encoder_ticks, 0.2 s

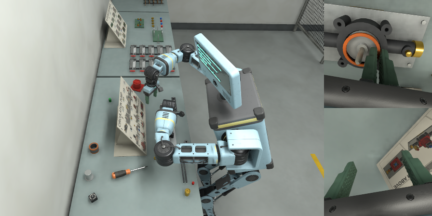R joints 123 51 -99 104 -85 87 -97, 497 -267 122, 0 0 -100, 51 86 0, 76. L joints 105 6 -88 103 82 -93 97, 382 -52 65, -1 0 -100, 0 100 0, 6. Torso joints 428. Base. Camera 402 962 1260, 1 -71 -70, -100 -6 4
3452,2629,924,3235,1083,3039,945,76,3246,2113,1049,3215,2979,985,3148,6,428,0,0,2048

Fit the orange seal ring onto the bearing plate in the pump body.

3453,2629,924,3235,1083,3039,945,76,3238,2115,1042,3214,2969,992,3147,7,428,0,0,2048
